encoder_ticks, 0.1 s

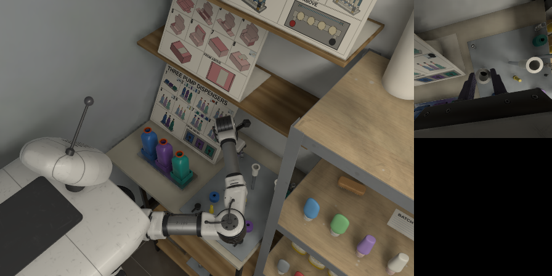R joints 60 96 -79 108 -94 87 -132, 774 -48 181, 31 0 -95, 0 -100 0, 33. Torso joints 591. Base. Camera 6 -603 1423, 46 43 -78, 67 -74 -1
2734,3138,1150,3280,974,3037,550,33,591,0,0,2048

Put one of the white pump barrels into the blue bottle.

2727,3166,1189,3258,1010,3067,539,0,591,0,0,2048
